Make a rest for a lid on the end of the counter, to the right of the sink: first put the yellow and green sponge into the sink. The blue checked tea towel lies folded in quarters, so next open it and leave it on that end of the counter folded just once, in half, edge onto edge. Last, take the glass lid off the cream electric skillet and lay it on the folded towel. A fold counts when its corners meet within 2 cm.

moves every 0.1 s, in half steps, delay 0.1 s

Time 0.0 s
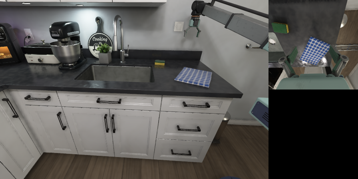C530 R625536545500600500600500494096e632487522

hold
R496506501500496500500
R488514501500490500500
R474528505500482500500
R462544506500472500500
R450556508500464500500
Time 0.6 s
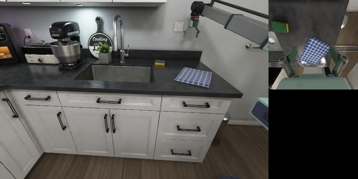C530 R624538545500600500600500499096e631488523

R444564509500458500500
R441566511500454500500
R439568511500454500500
R434566510500452500500
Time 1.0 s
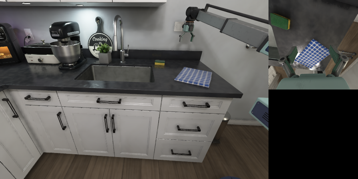C530 R615548547500600500598500520096e624497524

R432566511500452500500
R432562511500452500500
R430558511500454500500
R429556512500454500500
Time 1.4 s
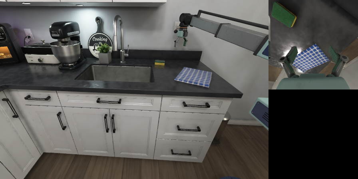C530 R605558549500600500589500546096e614506526

R427552512501454502500
R425550513501454502500
R423548513501454502497
R421544514500454500500
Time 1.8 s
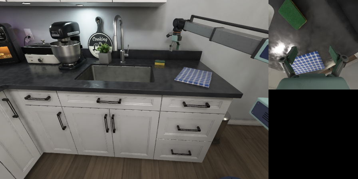C530 R593567551500600500574500567096e603514528

R418542513500454500495
R416540513500452500500
R416538513500454500500
R416536513500454500500
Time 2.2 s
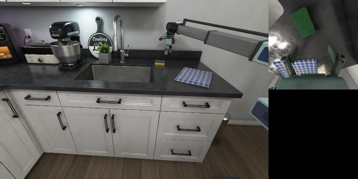C530 R580574553500600500554500584091e591520531

R421536514500456500500
R432530511500462500500
R446522509500470500500
R464514506501482502500
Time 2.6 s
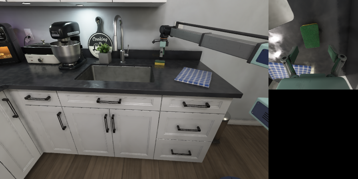C530 R567580555500600500531500595091e579526534

R482508503501490502500
hold
hold
hold
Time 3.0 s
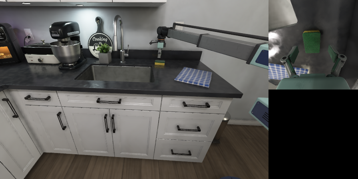C530 R563582556500600500523500597091e575527535

R500502500
R503514497
R509530493500500500496
R512550490
R513564488500500500491
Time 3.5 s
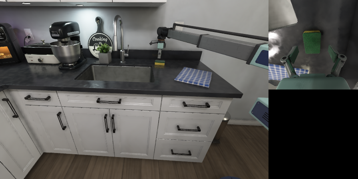C530 R563584556500600500523500597091e576529534

R510564491
R507554494
R504534499
R502518499
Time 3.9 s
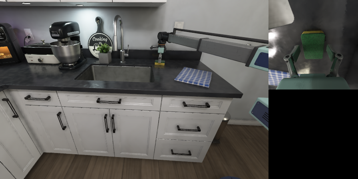C530 R565593554500600500523500597082e577537532

hold
R500500500500500500467
hold
hold
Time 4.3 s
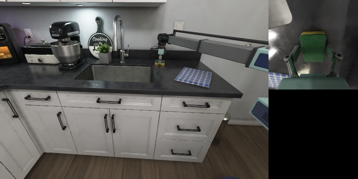C530 R565596554500600500523500597082e578540532

hold
hold
hold
hold
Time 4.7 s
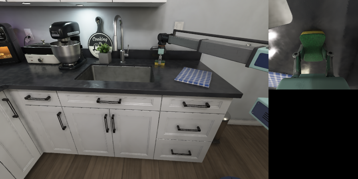C530 R565595554500600500523500597050e578539532

hold
R500488500
R497468497
R485442483500502500500
R469426465500506500500
R443440439500512500500
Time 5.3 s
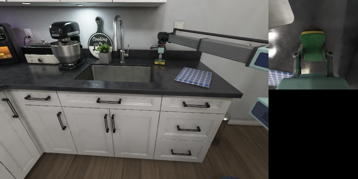C530 R564591554500600500523500597050e577536532

R423464420500516500500
R411488405499518498500
R407500399499520498500
R407504397500520500500
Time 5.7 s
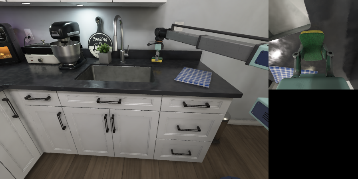C530 R554584542500600500530500595050e568529522

R404504396500520500500
R404504396500520500500
R404504396500520500500
R406504396500520500500
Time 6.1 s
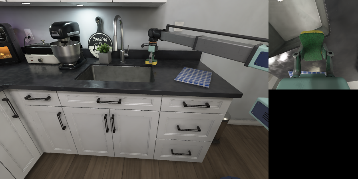C530 R538584526500600500541500591050e554529506

R404504396501520502500
R404504396500520500500
R405504398498520501500
R410504401498518501500
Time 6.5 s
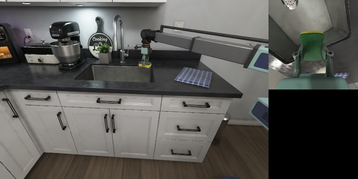C530 R523585509500600501551499586050e540530491

R416502407498516501500
R430502422500514500500
R446502442500512500500
R467502466
